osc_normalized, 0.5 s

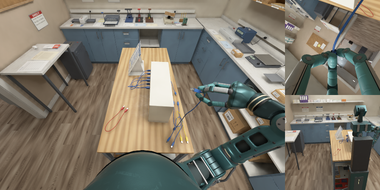R 412 -237 489, 55 76 -34, -83 56 -8, 9, tips 0 -8 152, 16 9 155, 10 -6 134. Base. Head 0 50. Camera 107 0 822, 64 0 -77, 0 -100 0

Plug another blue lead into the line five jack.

[0.029, 0.118, 0.351, 0.065, -0.165, 0.065, 1.00, 0.000, 0.000, 0.000, 0.000, 0.000, 0.000, 0.000, 0.000, 0.000, 0.000, 0.000, 0.000, 0.000, 0.000]
